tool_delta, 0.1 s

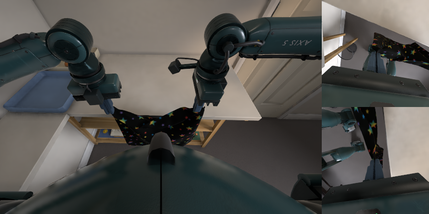R 116 304 241, 0 100 0, 2 0 100, 2. L -165 309 234, 0 100 0, 99 0 10, 2. Base. Head 0 52. Camera 1251, 0 78 62, 100 0 0

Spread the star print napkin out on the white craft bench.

R494504502500500502501 L505502501500500484502 B500500500 E501499
